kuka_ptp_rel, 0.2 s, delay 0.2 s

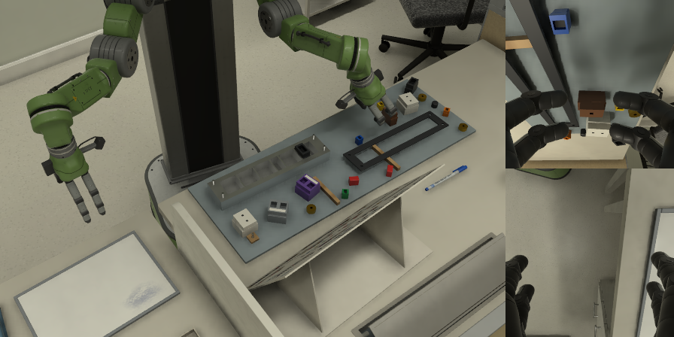R joints 35 -16 62 65 123 144 73, 407 -428 92, 0 0 -100, 97 25 0, 126, tips 18 -74 147, 18 74 147, -18 74 147, -18 -74 147. L joints 10 -25 54 80 22 -133 37, 408 365 75, -5 44 -90, -99 -11 0, 42, tips 18 29 131, 18 -29 131, -18 -29 131, -18 29 130. Torso joints 684. Base. Camera 1370 -361 1129, -63 24 -74, 37 93 -2

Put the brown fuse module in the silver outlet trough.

L: PTP_REL {A1 2.36, A2 0.72, A3 -1.46, A4 -0.08, A5 -2.13, A6 3.59, A7 -3.93}
